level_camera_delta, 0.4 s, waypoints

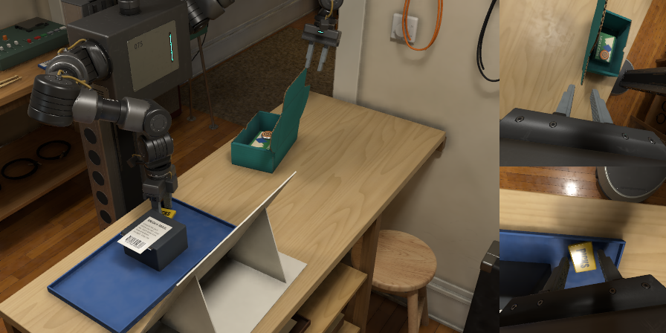R -248 1006 1272, 0 100 -1, 30 0 95, 53. L 191 792 1722, -22 93 -28, -91 -10 40, 30. Base. Camera 1879, -1 56 83, 100 1 0

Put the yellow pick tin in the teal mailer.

R500504500501500500499 L500500500500500500499 B500500500
